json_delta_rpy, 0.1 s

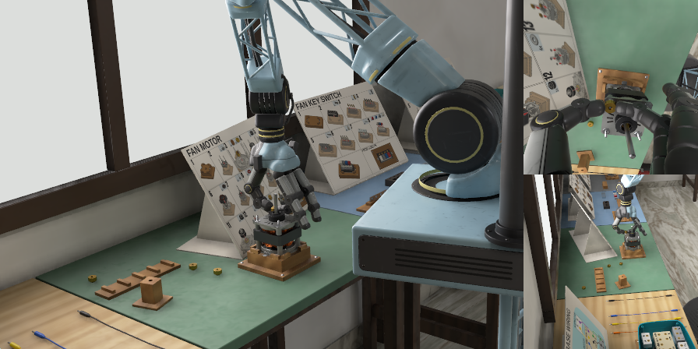R 550 -306 918, 0 0 -100, -98 21 0, 14, tips 0 -21 157, 30 95 176, 0 17 159, -30 104 173. Base. Camera -184 1257 1524, 42 -86 -29, -90 -42 -6

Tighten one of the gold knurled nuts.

{"arm": {"position": {"x": 0.2, "y": 0.0, "z": 0.4}, "rotation": {"roll": 0.0, "pitch": 0.0, "yaw": -0.2}, "grip": 0.00, "ring": {"ring_x": 0.0, "ring_y": 1.1, "ring_z": 0.0}}}
